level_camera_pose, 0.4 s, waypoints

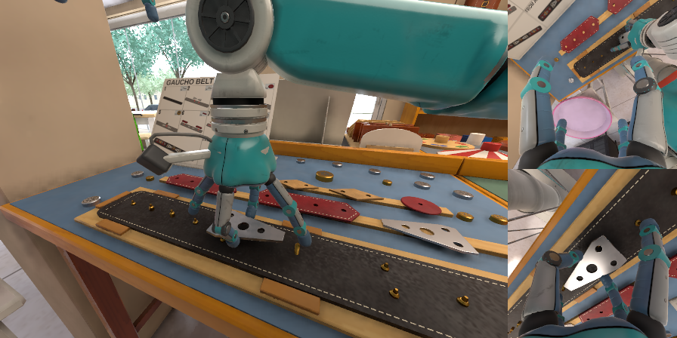R -15 160 188, 0 100 -1, 36 0 93, 40, tips 0 -27 123, 83 0 118, 0 26 123, -83 0 118. L -172 -124 265, 0 100 0, 98 0 -19, 126, tips 0 73 123, 73 0 123, 0 -73 123, -73 0 123. Base. Camera 1059, 0 38 92, 100 0 0
R496540297500600499536500593040t500500500i500500500m500500500r500500500 L457469316500600500598500481126t500500500i500500500m500500500r500500500 B500500500

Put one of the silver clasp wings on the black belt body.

R496541297500600500536500593025t500505498m500493498 B499500500
